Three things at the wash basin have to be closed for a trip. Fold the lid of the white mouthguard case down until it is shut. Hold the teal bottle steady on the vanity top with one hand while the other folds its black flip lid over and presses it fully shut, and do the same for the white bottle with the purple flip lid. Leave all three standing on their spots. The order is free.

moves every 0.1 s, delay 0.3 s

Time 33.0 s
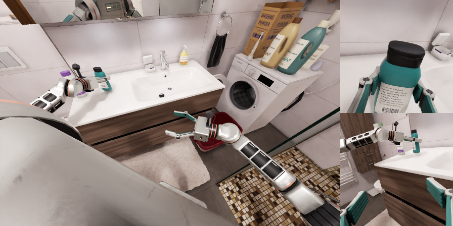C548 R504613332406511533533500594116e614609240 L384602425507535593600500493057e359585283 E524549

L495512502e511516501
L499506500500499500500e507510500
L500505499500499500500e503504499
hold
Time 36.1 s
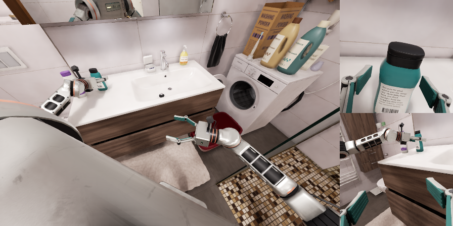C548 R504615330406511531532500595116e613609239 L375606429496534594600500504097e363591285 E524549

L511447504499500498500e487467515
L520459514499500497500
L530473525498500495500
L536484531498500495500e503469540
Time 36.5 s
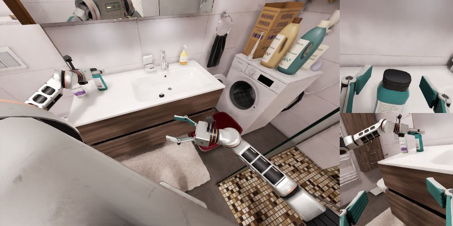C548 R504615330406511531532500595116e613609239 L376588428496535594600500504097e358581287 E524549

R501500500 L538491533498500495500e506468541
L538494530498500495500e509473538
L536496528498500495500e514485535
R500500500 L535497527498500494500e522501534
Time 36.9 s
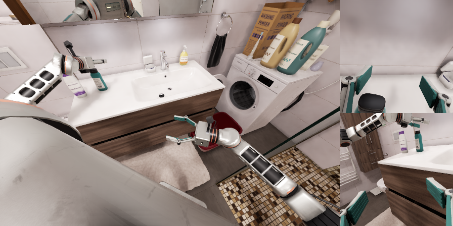C548 R504615330406511532532500595116e613609239 L387579437498537593600495504097e359570300 E524549

L537498530498500494500
L542498534498500494500e538516540
L548500537498501494500e539505542
L552501539499501494496e538493543
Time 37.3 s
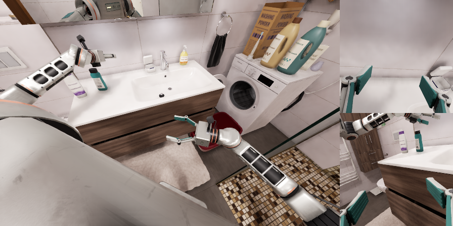C548 R505615330406511532532500595116e614609239 L399577447500540592599488506097e366568313 E524549

L555505537499500494500e536485540
L556510534499500495494e536482537
L557515532499500496500e538482534
L556517530499501496497e541485532
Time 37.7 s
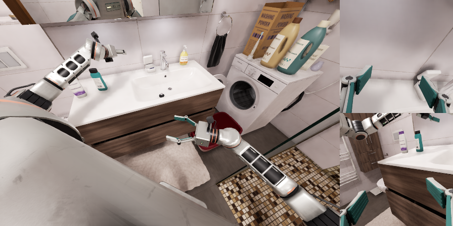C548 R505615330406511532532500595116e614609239 L415577460503542591598481506094e380568328 E524549

L555518528499501496500e545490530
L553518526499501496500e547496526
L546515522499500497500e544499520
L534511517499500498500
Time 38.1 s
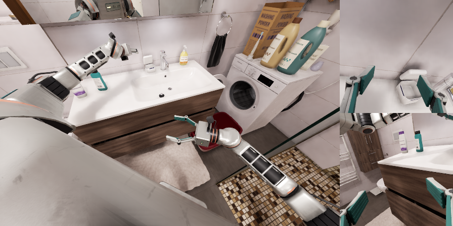C548 R505615330406511532532500595116e614609239 L435582471505543590597476507088e394563339 E524549

L521506511
L510504505500500499503
L504502502500500499503
L502501500500500499503
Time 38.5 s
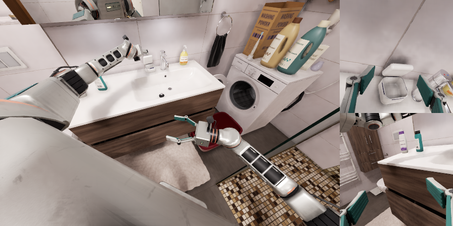C548 R505615330406511532532500595116e614609239 L449587478506544589596473507088e407562345 E524549

L501500500500500500496
hold
hold
hold
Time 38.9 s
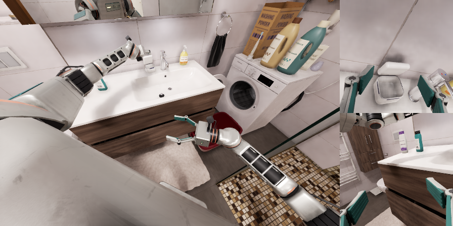C548 R505615330406511532532500595116e614609239 L451588479506545589596472507091e408562346 E524549

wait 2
R500501500
R500504500 L500499500
R500506500e500506500 Le497504501
R500508500e501509501 Le496505502
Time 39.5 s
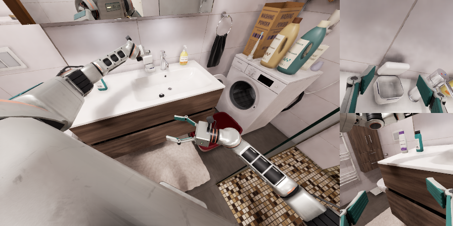C548 R505615330406511531532500595116e614609239 L451588479506544589596472507086e408562346 E524549

R500510500e502512502 L500500500e495508502
R500512500e502513502 Le495508502
R500515500e502515502 L500498500e495509503
R500517500e502518502 Le495510503
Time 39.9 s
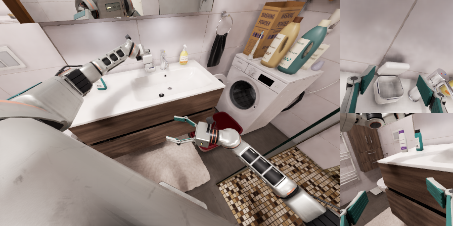C548 R504615329406511531532500595116e613610239 L451585478506544589596472507086e407561345 E524549

R500519500e503520502 Le494512504
R500520500e503522502 L500499500e493514504
R500522499499500500500e504524503 Le493514505
R500523500e504526503 L499498500e492515506
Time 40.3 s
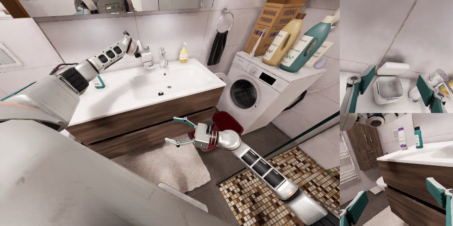C548 R503616327406511531532500595116e613610237 L449579476506545589596472507086e405559344 E524549

R500525500e505528504 Le492516507
R500526500500500501500e505530504 L500498500e492518508
R500527500e506531504 L500498500501500500500e492518508
R500528499e506531504 Le493519509
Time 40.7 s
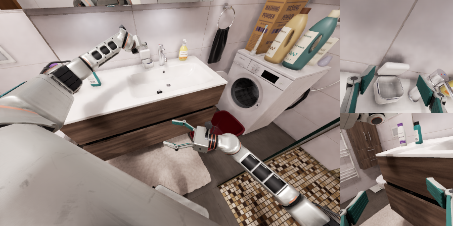C548 R501616322406511531532501595116e612611233 L447571471506545589596472507086e400556342 E524549

R500528500e506531505 Le493518509
R500529500499500500500e505532505 L500498501e494519510
R499529500e505532505 Le495519510
R499529499e505532505 L500499500e496519510
